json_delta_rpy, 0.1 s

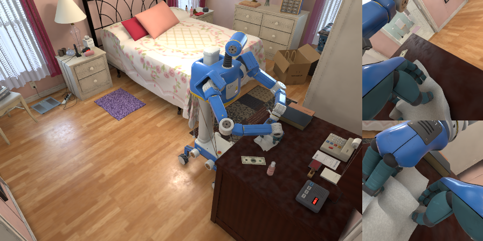R 593 -58 845, 1 0 -100, 4 100 0, 33, tips 15 24 124, 21 71 125, 4 73 125. L 489 -55 845, 0 -1 -100, 4 100 -1, 33, tips 15 -25 124, 21 -73 125, 4 -72 125. Base. Camera 1011 -1387 2121, -55 51 -66, 69 72 -2

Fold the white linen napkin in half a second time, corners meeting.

{"right": {"grip": 0.27, "thumb": {"thumb_x": 0.0, "thumb_y": 0.9, "thumb_z": -0.9}, "index": {"index_x": 0.0, "index_y": -1.5, "index_z": 0.0}, "middle": {"middle_x": 0.0, "middle_y": -1.6, "middle_z": 0.0}}, "left": {"grip": 0.26, "thumb": {"thumb_x": 0.0, "thumb_y": -1.4, "thumb_z": 0.1}, "index": {"index_x": 0.0, "index_y": 1.1, "index_z": 0.4}}}
